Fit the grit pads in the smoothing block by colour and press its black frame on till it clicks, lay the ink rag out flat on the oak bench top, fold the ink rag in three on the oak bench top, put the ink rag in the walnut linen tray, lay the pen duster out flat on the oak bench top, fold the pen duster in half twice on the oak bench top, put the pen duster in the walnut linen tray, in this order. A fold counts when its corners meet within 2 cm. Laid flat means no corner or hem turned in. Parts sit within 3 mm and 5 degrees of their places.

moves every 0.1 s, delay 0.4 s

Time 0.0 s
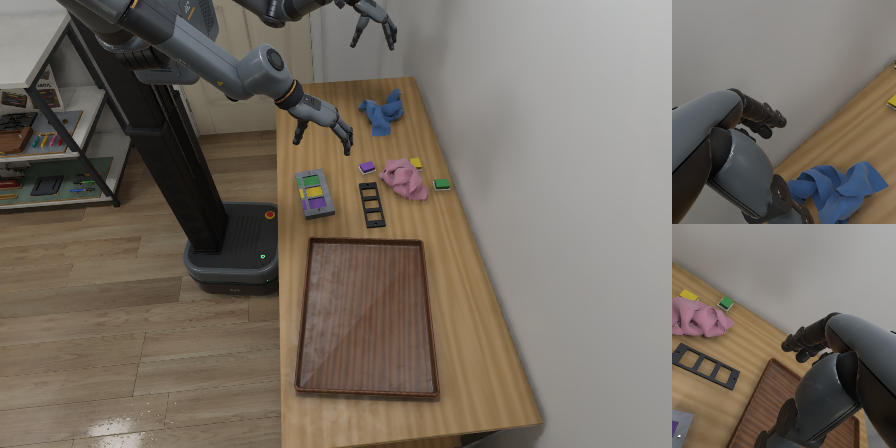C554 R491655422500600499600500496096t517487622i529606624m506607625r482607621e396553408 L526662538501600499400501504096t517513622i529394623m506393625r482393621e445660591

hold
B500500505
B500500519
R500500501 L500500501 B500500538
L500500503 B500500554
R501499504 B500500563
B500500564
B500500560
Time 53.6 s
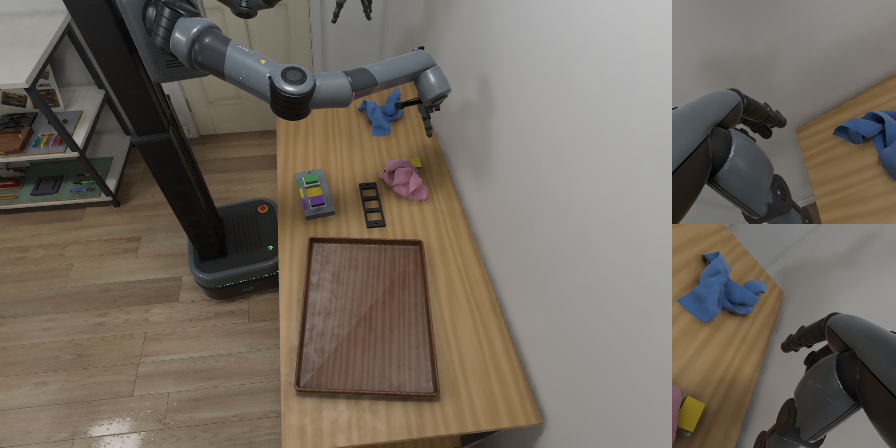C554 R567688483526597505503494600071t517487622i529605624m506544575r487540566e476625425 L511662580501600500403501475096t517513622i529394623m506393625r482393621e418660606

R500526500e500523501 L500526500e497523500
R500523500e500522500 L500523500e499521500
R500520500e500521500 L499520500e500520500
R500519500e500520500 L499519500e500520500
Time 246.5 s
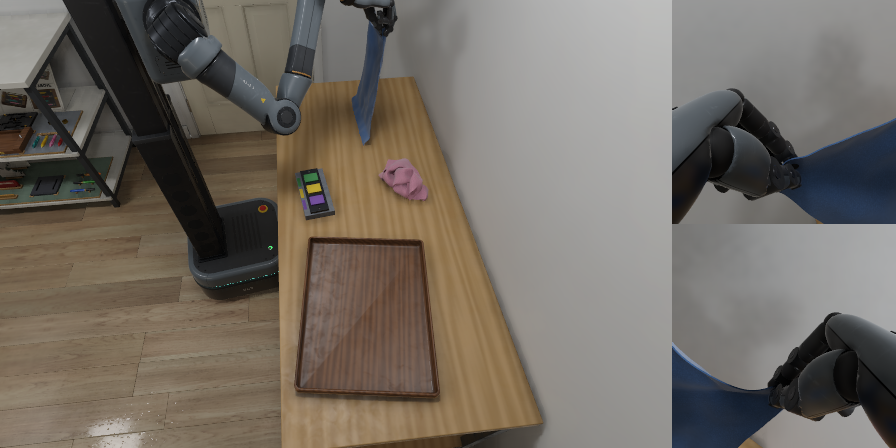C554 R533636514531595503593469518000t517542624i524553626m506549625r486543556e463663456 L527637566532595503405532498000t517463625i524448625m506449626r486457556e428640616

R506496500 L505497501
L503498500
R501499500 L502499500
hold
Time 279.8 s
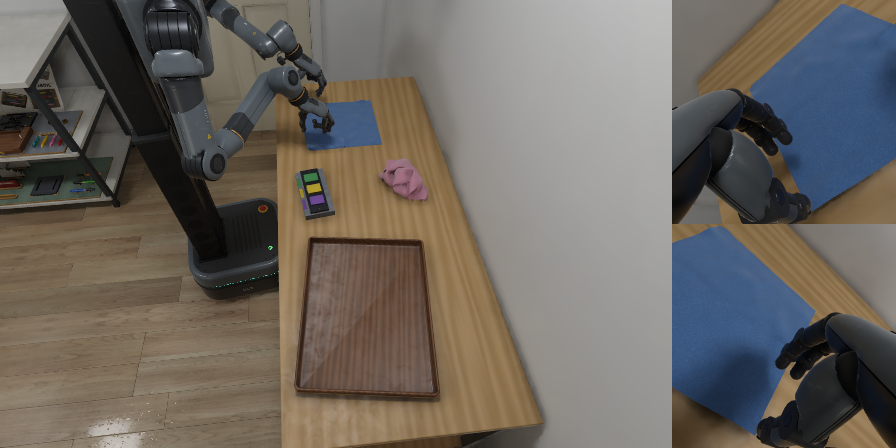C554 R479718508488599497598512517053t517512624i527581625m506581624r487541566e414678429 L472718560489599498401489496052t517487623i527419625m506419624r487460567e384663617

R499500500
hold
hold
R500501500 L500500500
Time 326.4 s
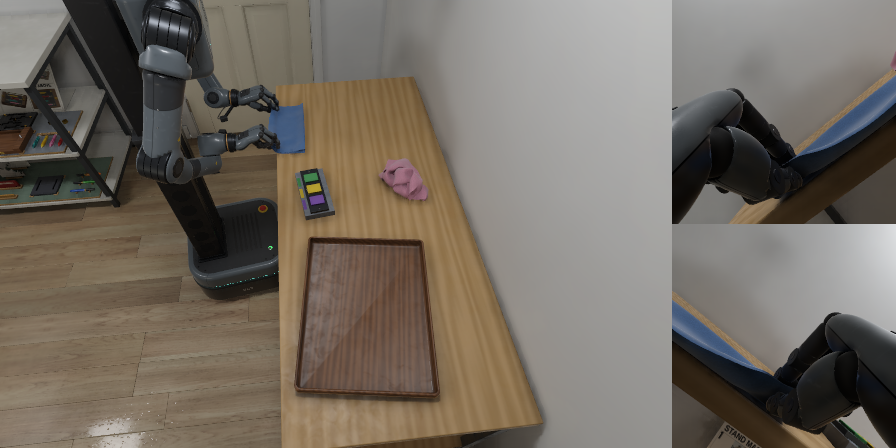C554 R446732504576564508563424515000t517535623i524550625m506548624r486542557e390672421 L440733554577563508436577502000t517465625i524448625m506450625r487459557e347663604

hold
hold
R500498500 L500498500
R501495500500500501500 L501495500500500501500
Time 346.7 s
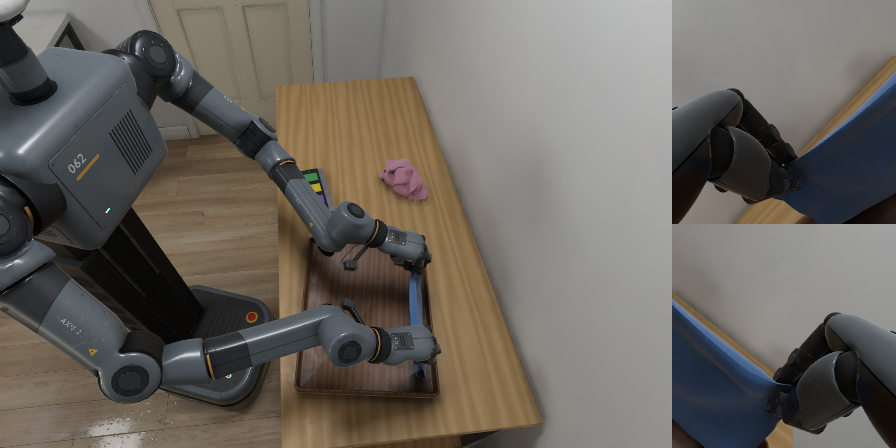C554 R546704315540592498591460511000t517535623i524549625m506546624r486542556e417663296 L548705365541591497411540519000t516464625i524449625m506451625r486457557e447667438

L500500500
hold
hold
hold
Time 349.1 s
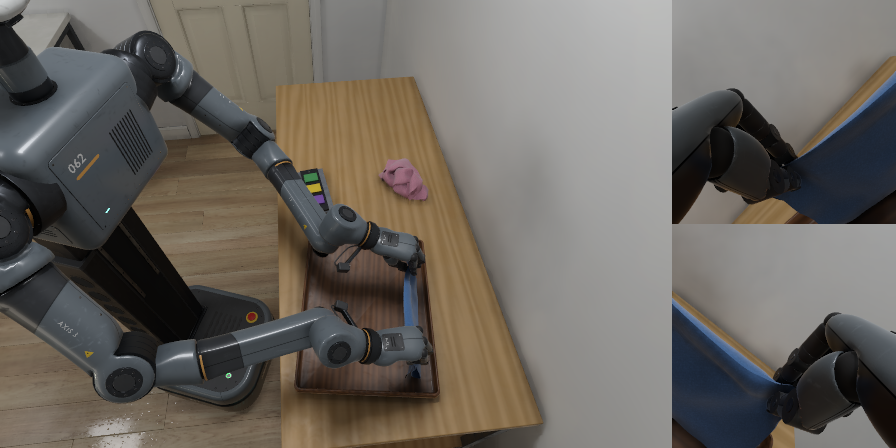C554 R541706315544590498589457511000t517535623i524549625m506546624r486542556e412666296 L544707365544590498412544519000t516464625i524449625m506451625r486457557e445668440

R488509501500500496500 L487509501500500497500
R488509501500500496500 L488510500500500497500
R488510501500500497500 L488511500500500497500
R488511500500500497500 L488510501500500497500
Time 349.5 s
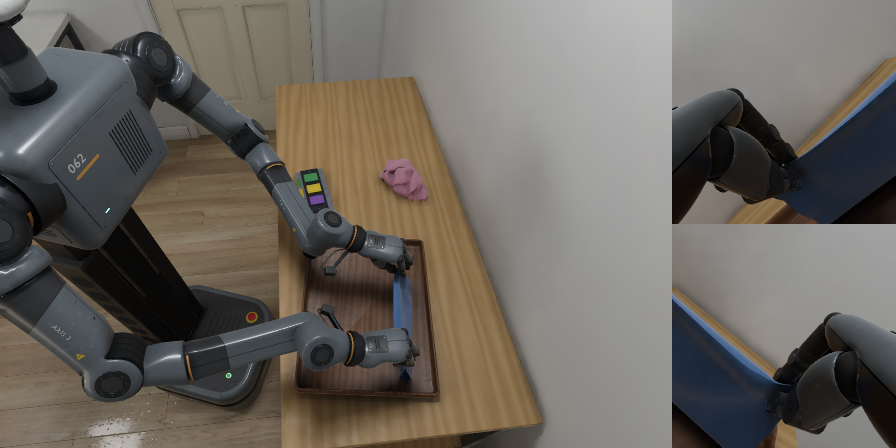C554 R536709315548588497588453511000t517535623i524549625m506546624r486542556e405671297 L538710366549587497415548519000t516464625i524449625m506451625r486457557e440671443

R488512500499500497500 L489511501500500497500
R489512501499500497500 L489511501500500497500e496502504
R489511501500500497500 L489512501499500497500
R489512500500500497500 L490512502499500497500
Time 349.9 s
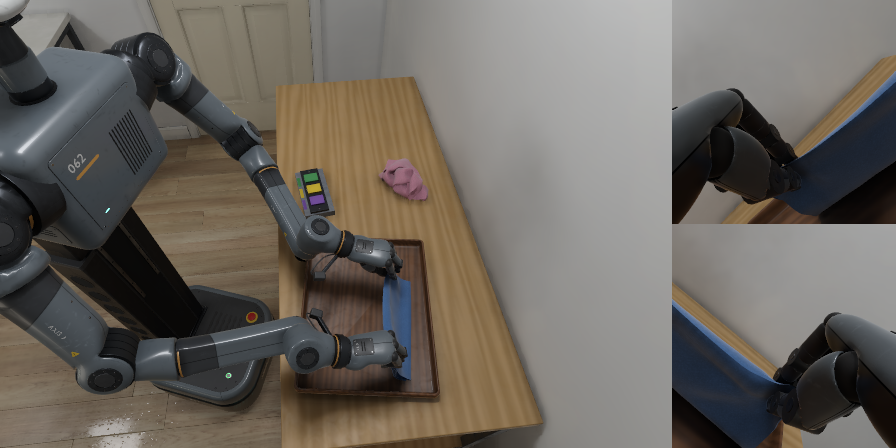C554 R531713315552585497585448511000t517535623i524549625m506546624r486542556e398675301 L533714366553585497417552519000t516464625i524449625m506451625r486457557e436674444

R489512500500500497500 L490513501500500497500
R490512500500500497500 L490512501500500497500
R491512500500500497500 L491512501500500497500
R491513501499500496500 L491513501500500497500
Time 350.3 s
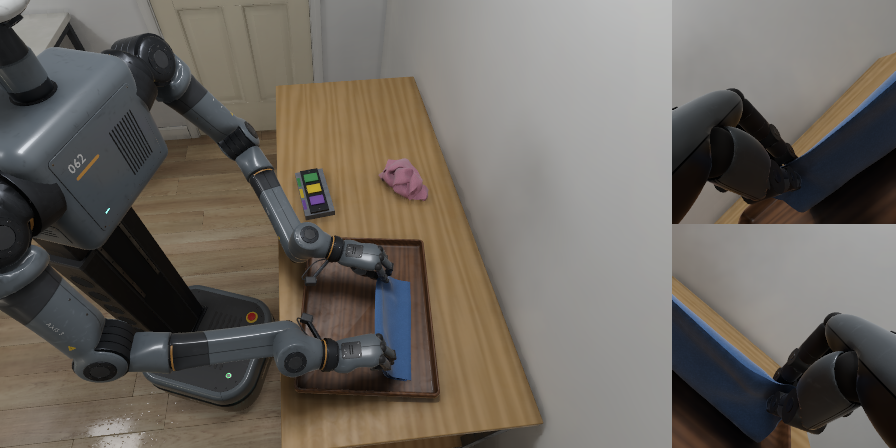C554 R526718315556583497583445511000t517535623i524549625m506546624r486542556e393679307 L528719366556582497419556519000t516464625i524449625m506451625r486457557e434675446

R491513501499500496500 L491513500500500497500
R492513501500500497500 L492513501500500497500
R493512500500500498500 L493511501499500497500
R494510500500500498500 L494510501500500498500
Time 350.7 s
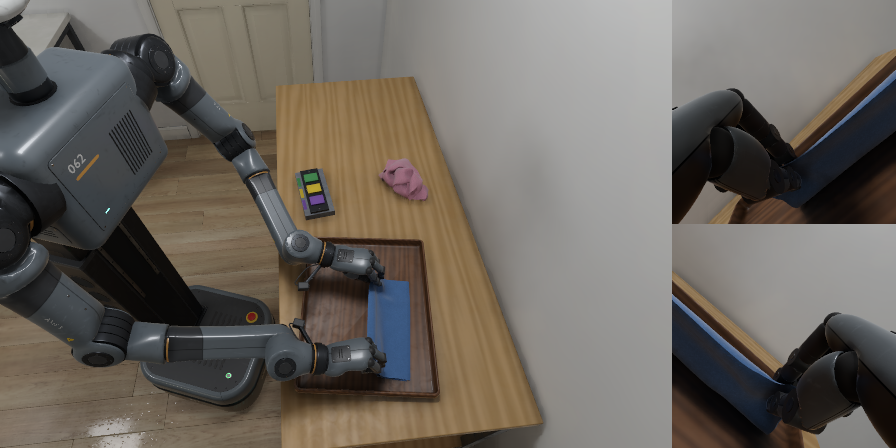C554 R522723315560580497580441511000t517535623i524549625m506546624r486542556e388682314 L524724366560580497422560519000t516464625i524449625m506451624r486457557e431676446

R496507500500500498500 L496508500500500498500
R498505500 L498505501
R499503500 L499502500
hold
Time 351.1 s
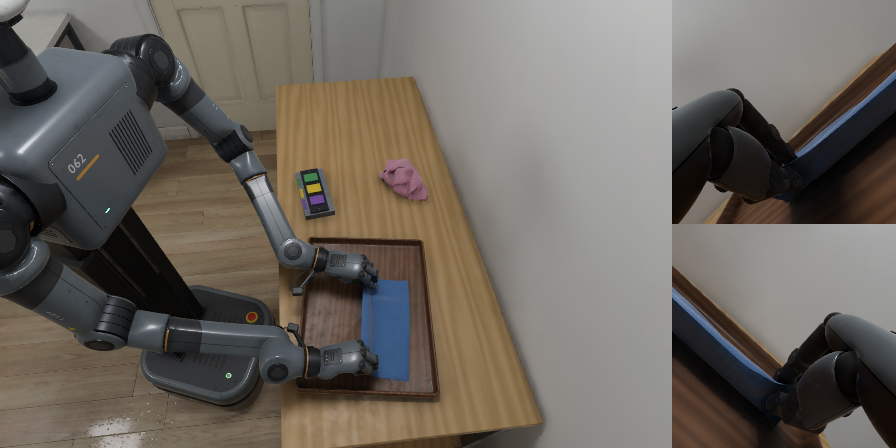C554 R518729316563578497577438511000t517535623i524549625m506546624r486542556e386683322 L521729366564577496425563518000t516464625i524449625m506451624r486457557e430677445

hold
hold
hold
hold
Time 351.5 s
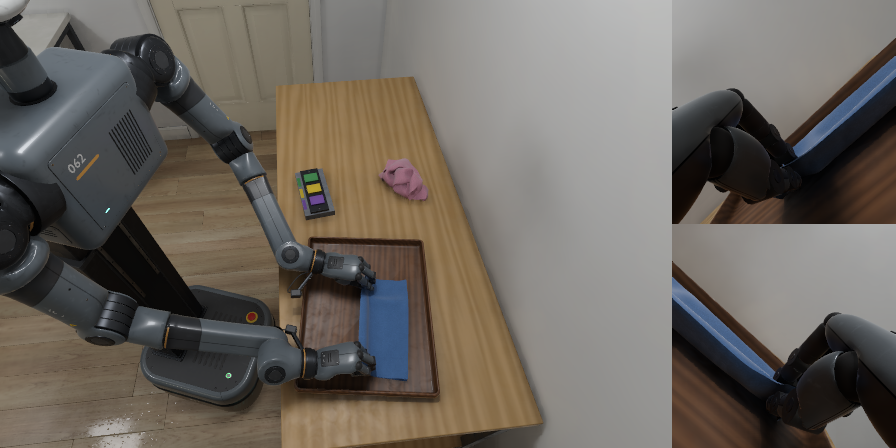C554 R518730316564577497576436511000t517535623i524549625m506546624r486542556e386683324 L520731366565576496426564518000t516464625i524449625m506451624r486457557e429677445

L501501500
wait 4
R499500500t503527489i499486494m500491494r500500501 L499500500t504468486i499516493m500511493
R498499500t501510496i500503500m500506499r500499504 L498499500t502487494i500499500m500496498r500502504
R496498500t500491500i502518501m500520501r500500507 L497498501t501509499i502484500m500482500r500501505
R495497501t499483500i502522500m500523501r500498509 L495497501t500518500i502480500m500479501r500503507
R493496501t499480501i502520499m500520501 L492496500500500501500t500522500i502481499m500479501r500502507
R491496501500500501500t499489500m500513500 L490496500500500502500t500512500i501488499m500488500r500501505
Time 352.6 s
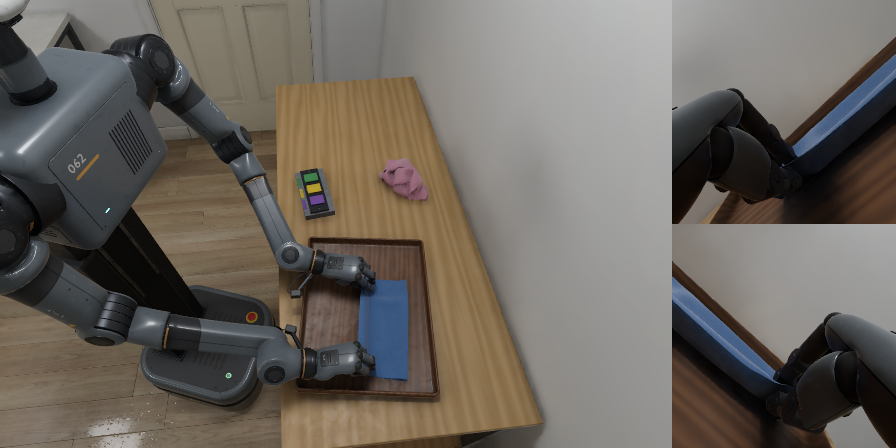C554 R517730316564577497576437511000t517535623i524550625m506547624r486542557e386683324 L520731366565576497426564518000t516464625i524448625m506451624r486457557e429677445

R489497500500500503500t500496500m500506500 L489497500500500502500i500496499m500495500
R488498501500500503500 L489498501500500502500
R487498501500500502500 L487498501500500502500t500499500
R486498501500500502500t500501500 L486497500500500502500
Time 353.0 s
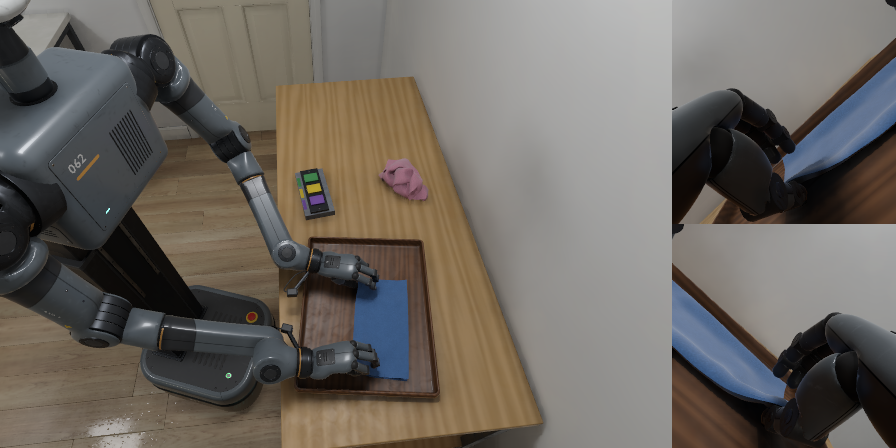C554 R515729316564577497577437511035t517520623i526572625m506571624r487540566e383684323 L517730367564577497425563518037t517480624i526427625m506427625r487460565e428677446

R485495500500500502500 L485496501501500503500
R485493501500500503500 L486493501
R487489501501500503500 L486489501500500503500e493500508
R488485500501500504500 L486484501500500504500
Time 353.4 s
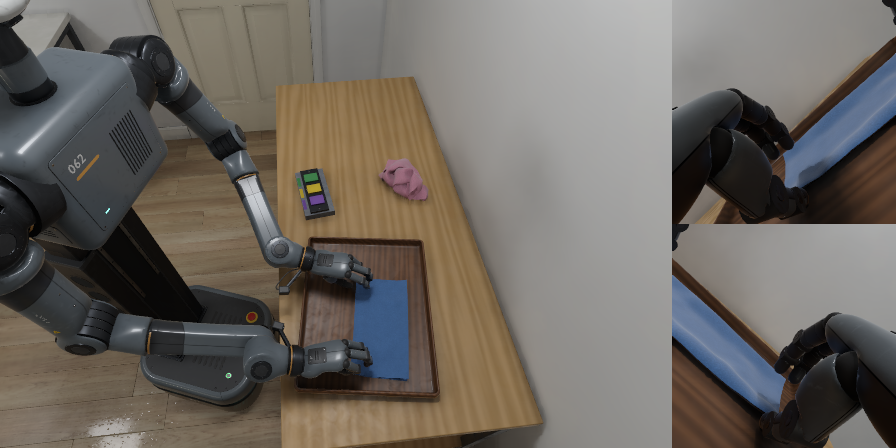C554 R509728316561579497579440511040t517518623i526575624m506575624r487540567e377684320 L512729367561579496423561518041t517482624i526425625m506425625r487460567e425678448

R488479500500499504500e489491463 L487480501500500505500
R488475501500499505500 L489476500500500505500
R490472500500500505500 L491472500501500505500
R492472500501500505500 L492471500501500504500
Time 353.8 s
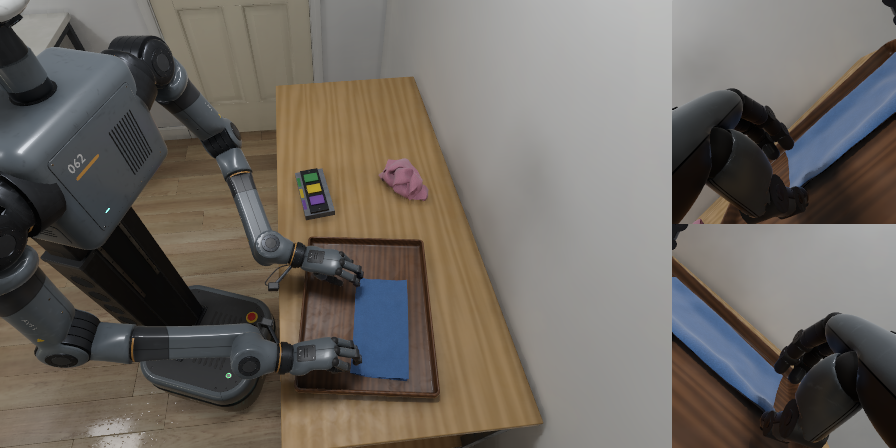C554 R503724316557582497582443510040t517519623i526575624m506575624r487540567e370683314 L506725367558581497420557519040t517481624i526425625m506425625r487460567e421679451

R494472500501500505500 L494472501500500504500e500500503
R495475501500500505500 L495475501500500504500
R496481501500500504500 L497481500501500504500
R498487501 L497488500501499503500
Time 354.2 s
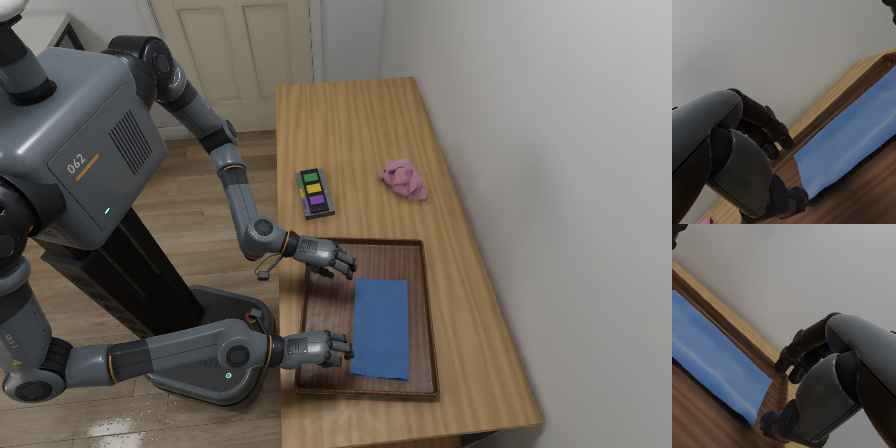C554 R498713316551586497585449511039t517519623i526575624m506575624r487540567e366679298 L501714367552586497416551519040t517481624i526425625m506425625r487460567e417679454

R499493500500500501500 L498493500
hold
hold
hold
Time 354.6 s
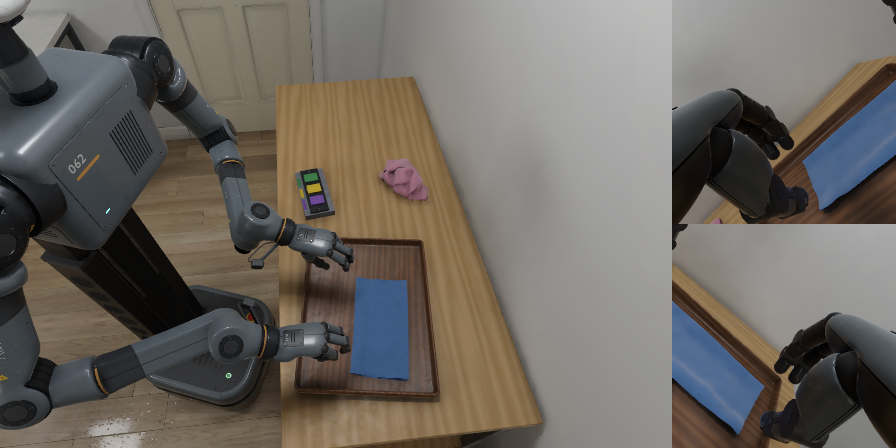C554 R496704317546589497588454510039t517519623i526575624m506575624r487540567e367674287 L498705367546589497413546520040t517481624i526425625m506425625r487460567e417679455

hold
R501500500 L501500499
R502501500500500501500 L502501499500500501500
R504502501500500502500 L504502500500501502500
R507503501500500503500 L507503500500501503500
R511506501501500505500 L512505500501501505500
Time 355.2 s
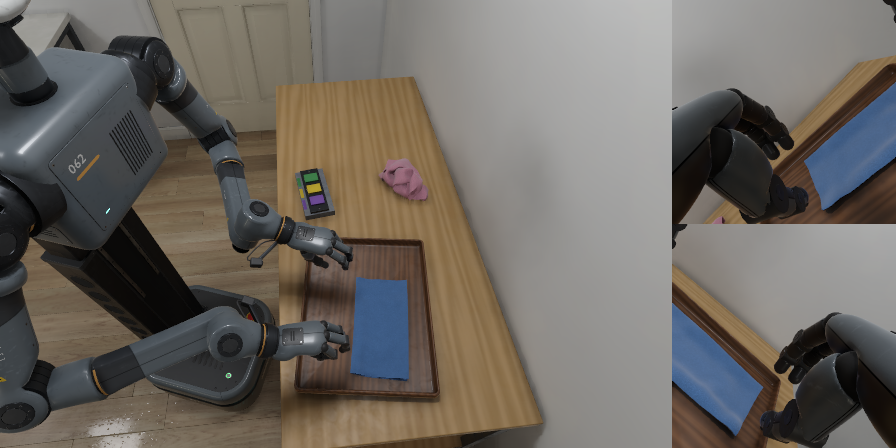C554 R496703316545589497589455511039t517519623i526575624m506575624r487540567e368673286 L498704368546589498413546519040t517481624i526425625m506425625r487460567e417679454

R515508500501500507500 L516508499501501507500
R519511501500501510500 L521511499501501509500
R521513501500501511500 L524514499501502511500e520494492
R524515502501501512500 L525515498501502512500
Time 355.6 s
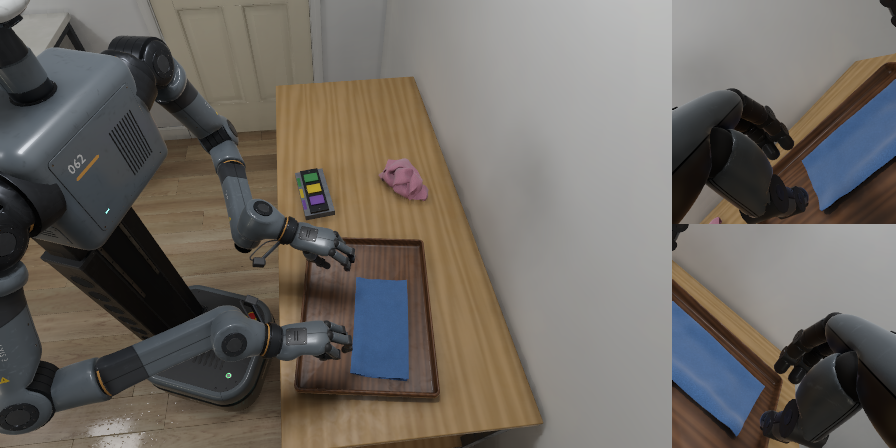C554 R497704317543590497590457510039t517519623i526575624m506575624r487540567e371673286 L500705367544590497412543520040t517481624i526425625m506425625r487460567e418679454

R525516503501501513500 L526515499502502512500
R524517502501501513500 L526517498502502513500
R523518502501501512500 L527519499501502513500
R523518501500501512500 L526519498501502513500
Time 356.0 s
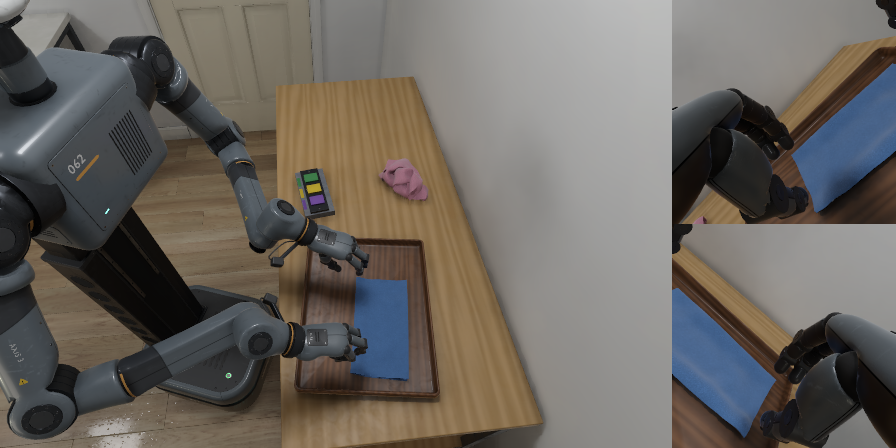C554 R505709317531595497595470509039t517519623i526575624m506575624r487540567e383671284 L508710367531595498408531522040t517481624i526425625m506425625r487460567e425678450

R523519502501501513500 L526519499502502512500
R521519502501501512500 L523520499502502511500
R518519502500501510500 L520520499501502510500
R513518501500501506500 L515518500500501507500
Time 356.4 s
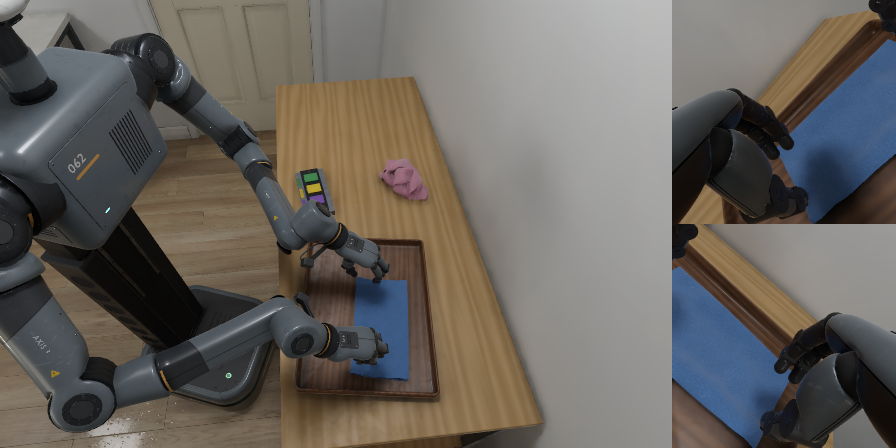C554 R514717318512599498599488508039t517519623i526575624m506575624r487540567e400667287 L518718367513599500404512525040t517481624i526425625m506425625r487460567e435674444

R508516501500500503500 L510516500
R503512500 L504513500500500500500
R501508500 L500509499
R500505500 L499505499
